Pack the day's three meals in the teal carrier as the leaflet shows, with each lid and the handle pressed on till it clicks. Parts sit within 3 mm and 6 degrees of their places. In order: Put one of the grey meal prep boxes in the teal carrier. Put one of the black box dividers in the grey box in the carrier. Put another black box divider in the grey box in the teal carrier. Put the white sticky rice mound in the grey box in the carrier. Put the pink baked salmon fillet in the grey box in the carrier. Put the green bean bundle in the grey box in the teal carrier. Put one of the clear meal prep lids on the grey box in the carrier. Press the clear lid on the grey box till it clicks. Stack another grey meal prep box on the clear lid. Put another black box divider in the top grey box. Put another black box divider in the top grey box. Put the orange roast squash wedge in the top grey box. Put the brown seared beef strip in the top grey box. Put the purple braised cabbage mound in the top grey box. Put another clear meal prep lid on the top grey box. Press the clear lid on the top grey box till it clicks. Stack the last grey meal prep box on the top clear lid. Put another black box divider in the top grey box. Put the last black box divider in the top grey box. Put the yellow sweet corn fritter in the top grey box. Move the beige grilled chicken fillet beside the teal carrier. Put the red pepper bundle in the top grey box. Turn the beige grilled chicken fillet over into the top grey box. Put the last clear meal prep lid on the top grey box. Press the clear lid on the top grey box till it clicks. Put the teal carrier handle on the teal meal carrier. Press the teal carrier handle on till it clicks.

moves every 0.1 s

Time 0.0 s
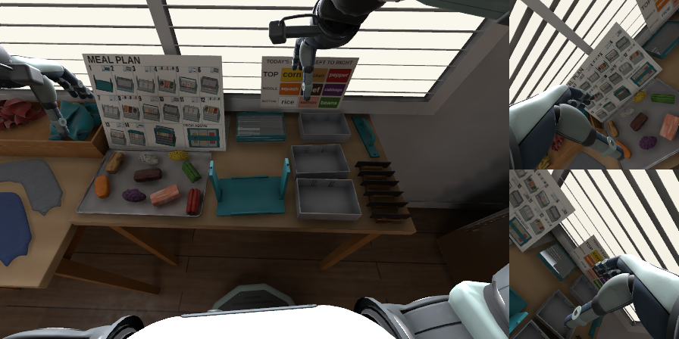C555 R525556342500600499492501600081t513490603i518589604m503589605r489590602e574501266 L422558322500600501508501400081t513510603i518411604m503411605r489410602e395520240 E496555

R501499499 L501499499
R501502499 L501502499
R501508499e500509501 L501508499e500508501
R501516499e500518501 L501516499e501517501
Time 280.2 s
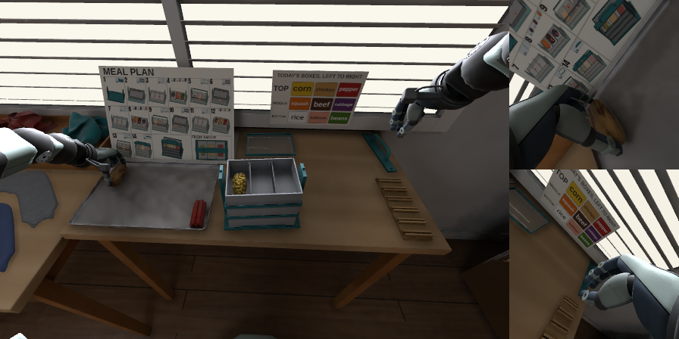C546 R583566347500600500513500599012t512527604i520552605m505552605r492534556e601518257 L393617360495600500495500400052t513506604i513419605m505463561r492466554e398539272 E503546

Lt500485502m500500497
L500498499r500500498
L501489498m500500497r500500498
L504479498
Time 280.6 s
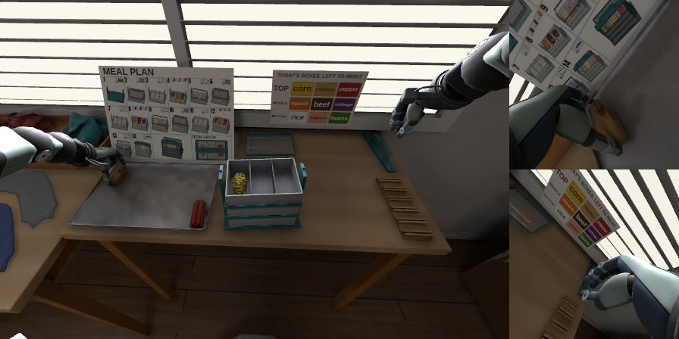C546 R583567346500600500513500599012t512527604i520552605m505552605r492534556e601518257 L394616360495600500495500400052t513506604i513420606m505463557r492466551e398538271 E503546

L521473494m500500497r500500498
L539473489500499500500
L549474486m500500498r500500498
L551476486500498500500
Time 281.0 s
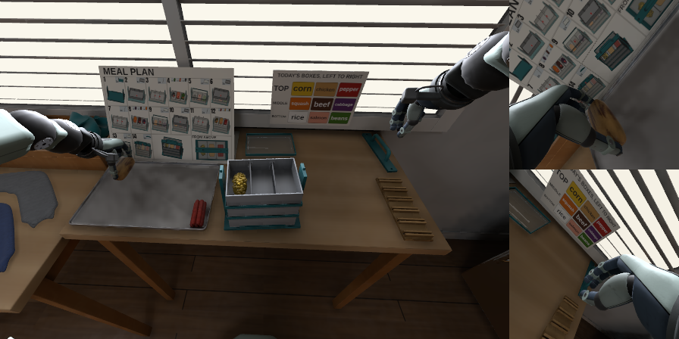C546 R583566346500600500513500599012t512527604i520552605m505552605r492534556e601518257 L407605357495600500496500400052t512506604i513420606m505463554r492466549e401530267 E503546

L551478486m500499498r500499498
L550478486500499500500
L550478486500499500500
L551477486500499500500
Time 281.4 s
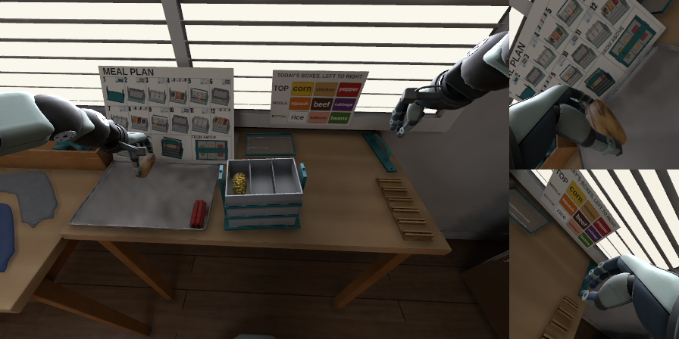C546 R583566346500600500513500599012t512527604i520552605m505552605r492534556e601518257 L429596352495600501498500400052t513506604i513420606m505462553r492465547e410520265 E503546

L551477485499499500500r500499500
L551477485499498500500
L550477486
L550478486500499500500
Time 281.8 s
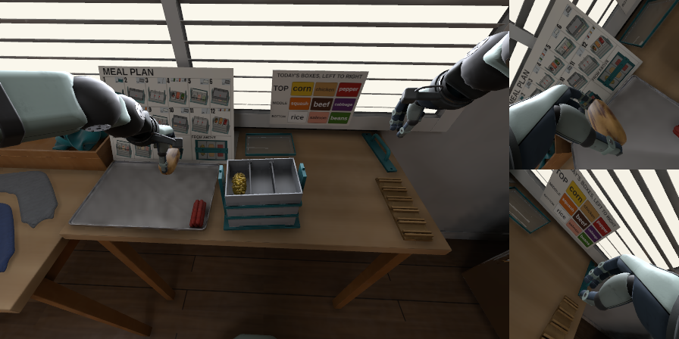C546 R583567347500600500513500599012t512527604i520552605m505552605r492534556e600518257 L451586346495600500501500400052t513506604i513420606m505462553r492464547e422512265 E503546

L550478486500499500500e532487499
L550477486500499500500e532489499
L550477486500499500500
L550478486500498500500
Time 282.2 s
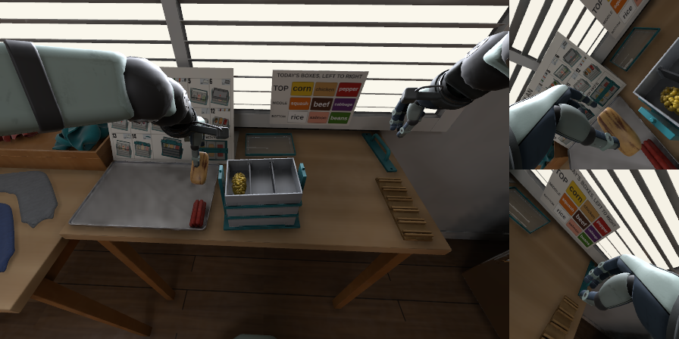C546 R583567347500600500513500599012t512527604i520552605m505552605r492534556e600518257 L473577341494600500502500400036t513495606i513431607m505462553r492464547e436506263 E503546

L549478486t500493500i500504500
L497500500500500500500t500510498i499503499m500501510r500502508
Lt500508498i499512498
L481508503t500506499
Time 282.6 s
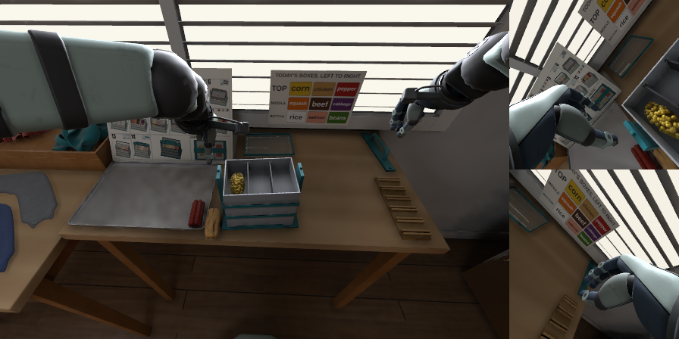C546 R583567347500600500513500599012t512527604i520552605m505552605r492534556e599518257 L477575340494600500504500400034t513497605i513438606m505464560r492466553e440505263 E503546

Lt500499499
Lt500497500i501505500
Li501504500
Lt500496500i501504500
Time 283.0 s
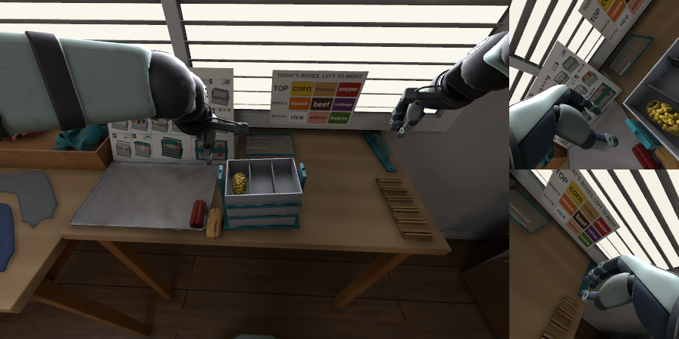C546 R583567347500600500513500599012t512527604i520552605m505552605r492534556e600518257 L477575340494600500503500400028t513496605i513447605m505463562r492466555e440505263 E503546

Lt500496500i500504500
Lt500496499i500504500
Lt500495500i500504500
Lt500494500i501505500
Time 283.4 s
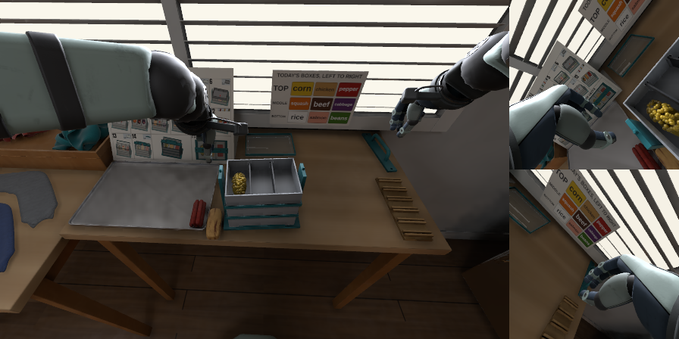C546 R583567347500600500513500599012t512527604i520552605m505552605r492534556e600518257 L477575340494600500503500400021t513491604i513452605m505463562r492466555e440505263 E503546

Lt500493500i501504500
Lt500493500i501505500
Lt500493500
Lt500494500
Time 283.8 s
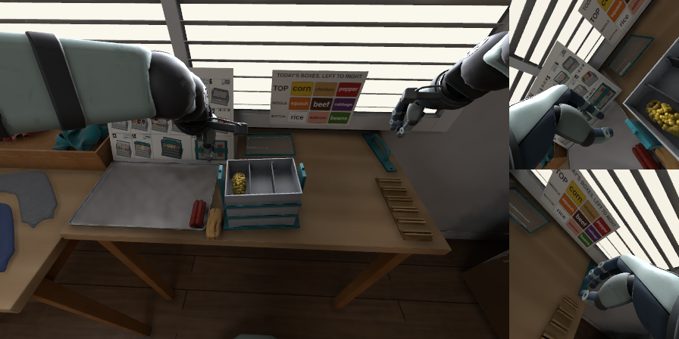C546 R583567347500600500513500599012t512527604i520552605m505552605r492534556e600518257 L477575340494600500503500400011t513483605i514457606m505463562r492466555e440505263 E503546

Lt500494500
Lt500494500
Lt500494500
Lt500494500
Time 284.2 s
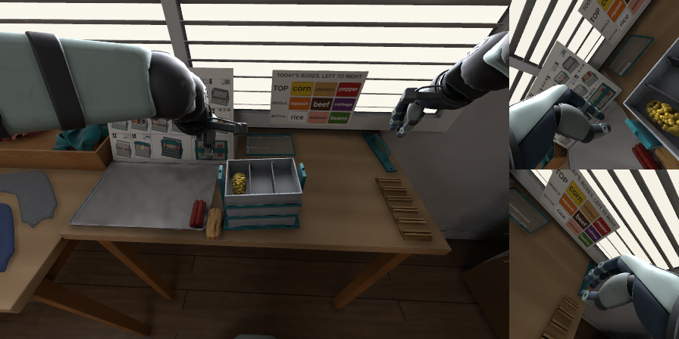C546 R583567347500600500513500599012t512527604i520552605m505552605r492534556e600518257 L477575340494600500503500400003t513476605i515458605m505463562r492466555e440505263 E503546

L498502498i499492500
L495510494500500499500t500501500i498488500
L490520489500500498500t499506500i498485500
L485529485500500497500t500509500i499486500
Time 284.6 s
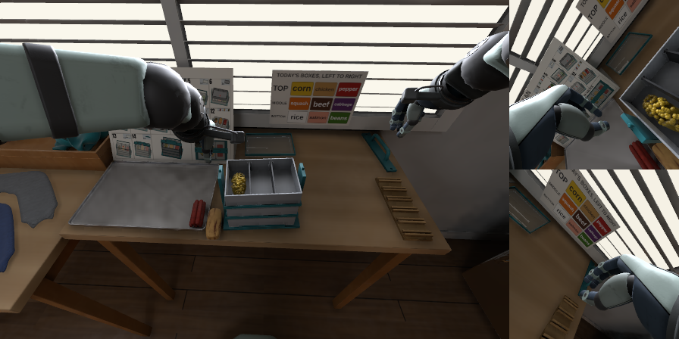C546 R583567347500600500513500599012t512527604i520552605m505552605r492534556e600518257 L475579338495600500503500400007t513475605i513448605m505463563r492466555e437505263 E503546

L482536482501500496500t500511500i500487500
L482539481501499495500t500512500i500488500
L483539481500499496500t500512500i500488500
L483538482500500496500t500512500i500489500
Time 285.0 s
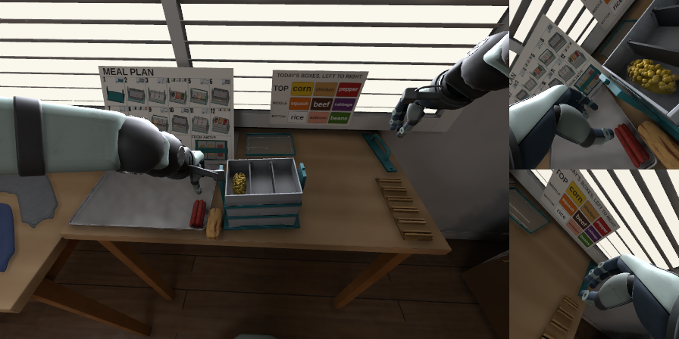C546 R583566347500600500513500599012t512527604i520552605m505552605r492534556e601518257 L469596330501600501504500400028t513488605i513433605m505463563r492466555e428509265 E503546

L485534484500500497500t500512500i500489500e480515512
L490527489500500498500t500512500i500489500
L496519494t500512499i500489499
L499509497t500510499i500490499
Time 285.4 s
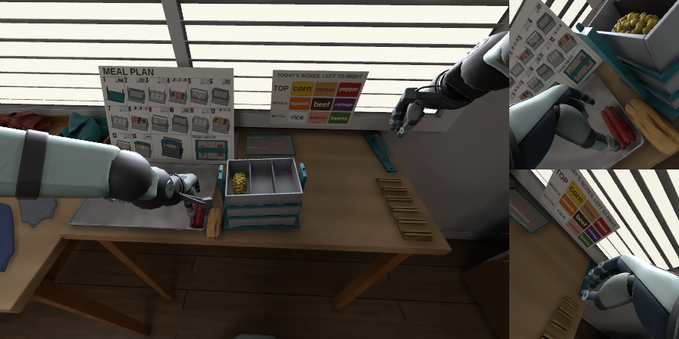C546 R583566347500600500513500599012t512527604i520552605m505552605r492534556e601518257 L465608326505600501504501400050t513503605i513418605m505463563r492466555e423514269 E503546

L500502499
hold
hold
hold
hold
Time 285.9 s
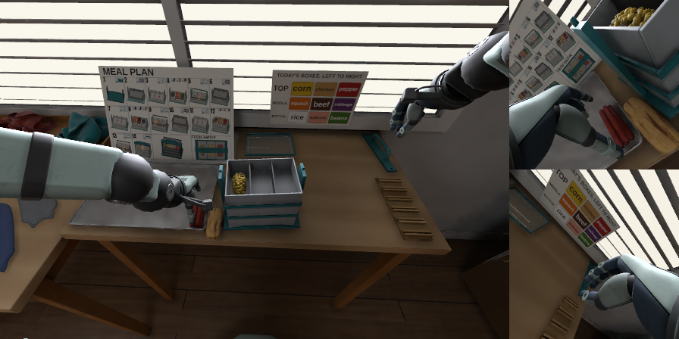C546 R583566347500600500513500599012t512527604i520552605m505552605r492534556e600518257 L465608326505600501504500400059t513509604i513412604m505463563r492466555e423514270 E503546

L499500499
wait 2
L498509499500499500500
L497518499
L497520499500499500500
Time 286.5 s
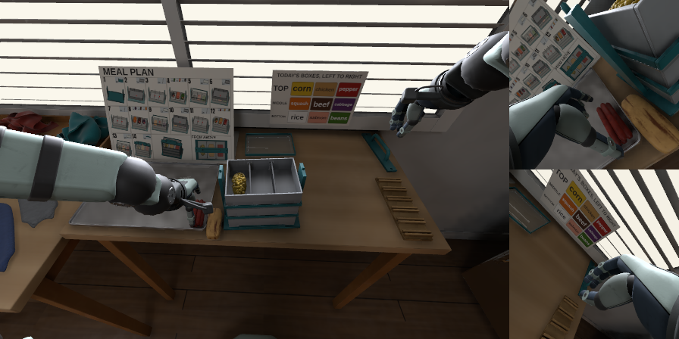C546 R583566347500600500513500599012t512527604i520552605m505552605r492534556e600518257 L464612326505600501505500400059t513509604i513412604m505463563r492466555e423516273 E503546

L498517499t500495501
L499511499t500492501i500504501
L500505499i500506501
L500501499t500495500i500506501
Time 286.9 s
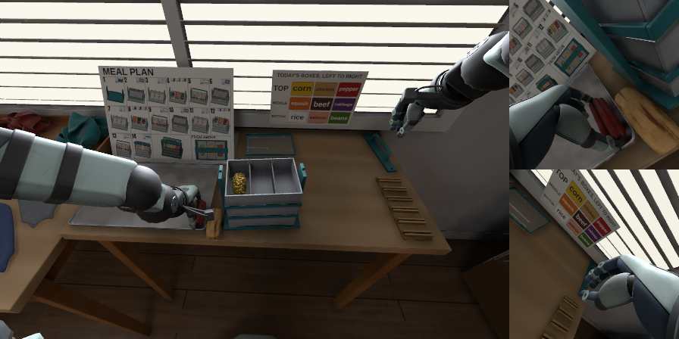C546 R583567347500600500513500599012t512527604i520552605m505552605r492534556e600518257 L464618326505600501505500400051t513503605i513415605m505463563r492466555e424518276 E503546

Lt500499500i500502501
Lt500494501i500506502m500500499
Lt500489501i500512502m500500497r500500498
Lt500486501i500515502
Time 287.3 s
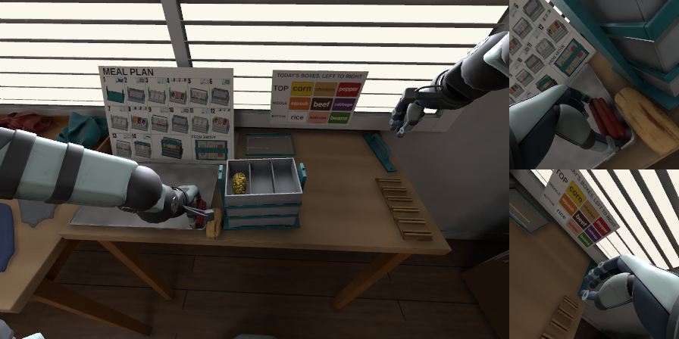C546 R583567347500600500513500599012t512527604i520552605m505552605r492534556e600518257 L464618326505600501505501400050t513502605i513417606m505463561r492466555e424518276 E503546

Lm500500497r500500497
Lt500486501m500500497
Lt501486501r500500498
L500494499m500500497r500500498
L500484499
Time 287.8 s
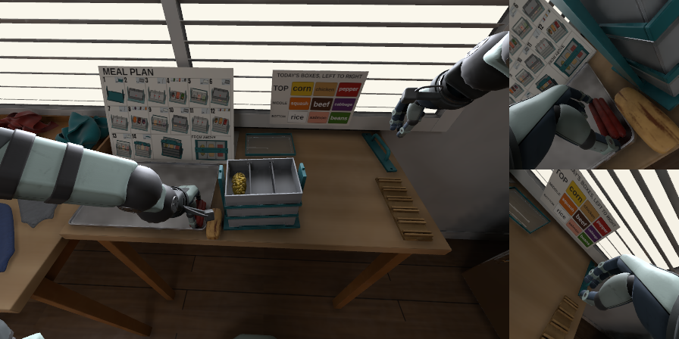C546 R583567347500600500513500599012t512527604i520552605m505552605r492534556e600518257 L464617326505600501505500400049t513502605i513418606m505463557r492466551e424518275 E503546

L500471499m500500498r500500498
L499458499m500500498r500500498
L499449499e489486467
L500446499t500486501m500500498r500499498e483494473
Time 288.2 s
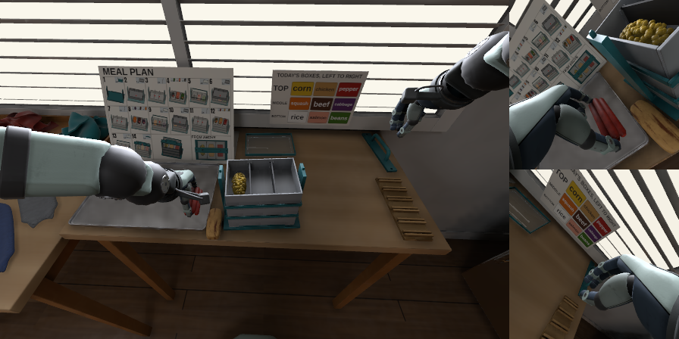C546 R583566346500600500513500599012t512527604i520552605m505552605r492534556e600518257 L464601326505600501505501400049t513502605i512418606m505463554r492466549e421512264 E503546

L502446499e482501483
L506447500e487503492
L515451502e499502503
L527457503m500499499r500499499e514498512
